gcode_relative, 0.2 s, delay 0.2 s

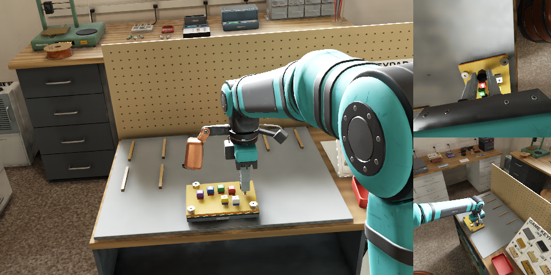R 722 -120 807, 0 1 -100, -92 38 0, 21. Base. Camera -30 287 1412, 81 -34 -49, -42 -91 -6

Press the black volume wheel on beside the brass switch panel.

G91 G1 X-0.6 Y-0.1 Z-1.3 A0.0 B0.0 C0.0 S11.0
